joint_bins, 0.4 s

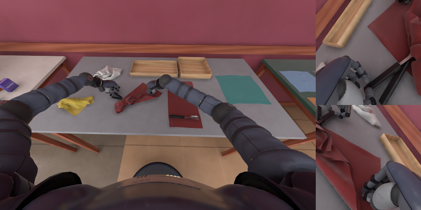R joints 56 12 -68 70 44 -51 16, 634 42 15, 5 4 -100, 78 63 7, 0, tips 15 43 123, 21 51 126, 4 49 125, -12 47 122, -28 49 109. L joints 69 49 -88 65 104 -39 -35, 644 314 5, 0 0 -100, -77 64 0, 3, tips 17 -34 106, 18 -59 108, 6 -45 62, -10 -43 55, -22 -42 51. Torso joints 684. Base. Head 0 54. Camera 122 0 585, 58 0 -81, 0 -100 0

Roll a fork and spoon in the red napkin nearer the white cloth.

130 128 129 120 132 134 119 0 128 128 128 128 128 128 128 128 128 128 128 128 128 128 128 127 129 131 119 128 128 132 0 128 128 128 128 128 128 128 128 128 128 128 128 128 128 128 128 128 128 128 128 128
